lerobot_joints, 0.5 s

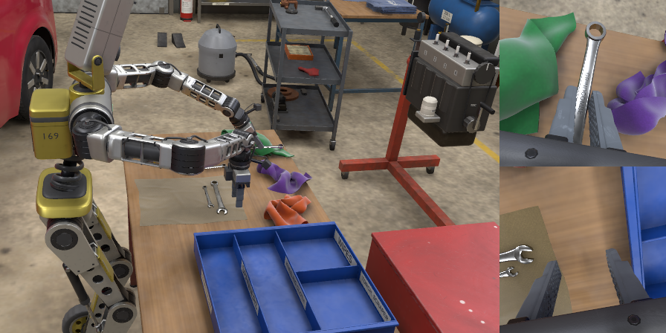R joints 97 39 -108 91 95 -77 51, 486 -189 132, 0 0 -100, 0 -100 0, 50. L joints 82 35 -103 63 66 -39 42, 681 260 83, 62 -2 -78, -3 -100 0, 15. Torso joints 427. Base. Camera 86 -1706 1130, 24 84 -49, 97 -23 7
{"right_j1.pos": 97.1, "right_j2.pos": 38.9, "right_j3.pos": -107.7, "right_j4.pos": 91.2, "right_j5.pos": 95.3, "right_j6.pos": -76.6, "right_j7.pos": 50.7, "right_grip.pos": 45, "left_j1.pos": 81.8, "left_j2.pos": 34.9, "left_j3.pos": -103.2, "left_j4.pos": 62.7, "left_j5.pos": 66.0, "left_j6.pos": -38.6, "left_j7.pos": 42.2, "left_grip.pos": 13, "t1.pos": 427.1, "forward.pos": 0.0, "left.pos": 0.0, "turn_left.pos": 0.0}

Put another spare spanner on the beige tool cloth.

{"right_j1.pos": 97.1, "right_j2.pos": 38.9, "right_j3.pos": -107.7, "right_j4.pos": 91.2, "right_j5.pos": 95.3, "right_j6.pos": -76.6, "right_j7.pos": 50.7, "right_grip.pos": 45, "left_j1.pos": 84.1, "left_j2.pos": 42.6, "left_j3.pos": -104.3, "left_j4.pos": 76.3, "left_j5.pos": 73.5, "left_j6.pos": -35.4, "left_j7.pos": 26.1, "left_grip.pos": 0, "t1.pos": 427.2, "forward.pos": -0.2, "left.pos": 0.0, "turn_left.pos": 0.0}
